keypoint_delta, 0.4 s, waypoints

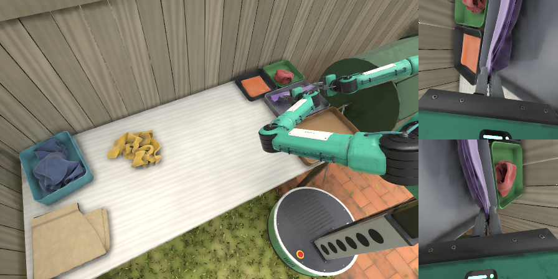R 655 949 986, -40 65 65, -29 -76 58, 6. L 461 948 891, -27 65 71, 29 76 -58, 5. Base. Camera 1067, 2 85 53, 100 -2 0

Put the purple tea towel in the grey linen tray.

R511528479510520479511531478 L512527480510520478511531477 B500500500
